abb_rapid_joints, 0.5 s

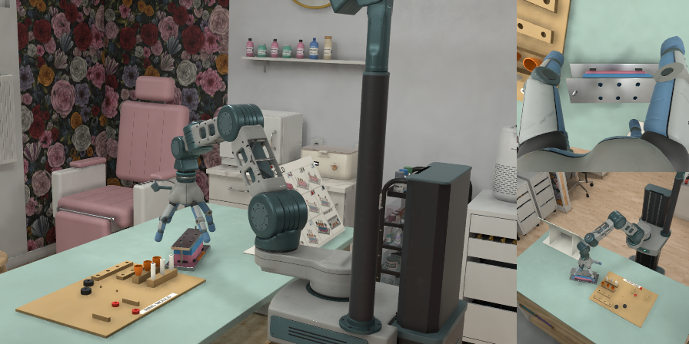R joints -5 27 31 88 1 61 90, 627 -154 946, 0 -1 -100, -40 -92 1, 160, tips 0 -93 158, 116 0 145, 0 92 158, -117 0 144. Torso joints 593. Base. Camera -502 1385 1522, 49 -85 -20, -86 -50 3
MoveAbsJ [-4.7,27.0,30.7,87.6,0.9,61.4,90.3], vmax, fine, tool0;
g_MoveTo 160.4;
Set_thumb [0.0,-93.3,157.5];
Set_index [116.3,0.0,144.5];
Set_middle [0.0,92.2,157.7];
Set_ring [-117.4,0.0,143.9];
Set_torso [593.3];
Set_base [0.0,0.0,0.0];

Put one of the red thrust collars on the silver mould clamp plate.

MoveAbsJ [-6.5,27.5,27.8,90.5,0.9,61.4,91.5], vmax, fine, tool0;
g_MoveTo 143.2;
Set_thumb [0.0,-80.7,157.7];
Set_index [123.9,0.0,137.6];
Set_middle [0.0,81.3,157.4];
Set_ring [-124.5,0.0,138.4];
